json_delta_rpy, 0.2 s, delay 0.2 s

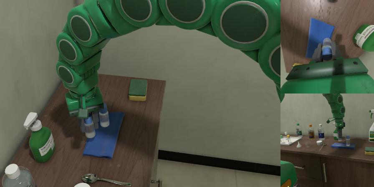R 286 623 879, 0 0 -100, -50 87 0, 29. Camera -236 378 1473, 75 13 -65, 17 -99 0

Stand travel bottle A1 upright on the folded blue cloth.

{"arm": {"position": {"x": -1.0, "y": -1.8, "z": -10.0}, "grip": 0.25}}
